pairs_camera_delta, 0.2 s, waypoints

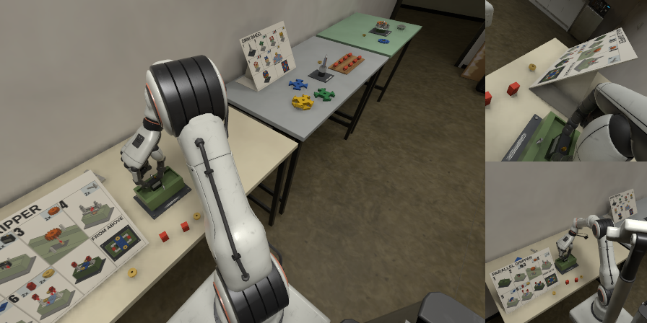R -317 63 819, 0 67 74, -65 57 -51, 18, tips 21 40 176, 21 95 177, 9 64 89, -15 61 79, -31 59 72. Base. Camera 756, 0 -67 -74

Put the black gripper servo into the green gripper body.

position x=-1 y=+1 z=+1 rotation rx=+0.0 ry=-0.1 rz=-0.2 grip=-15 thumb thumb_x=+2 thumb_y=+23 thumb_z=-7 index index_x=+4 index_y=-23 index_z=-7 middle middle_x=+0 middle_y=+0 middle_z=+0 ring ring_x=+0 ring_y=+0 ring_z=+0 little little_x=+1 little_y=-1 little_z=+0
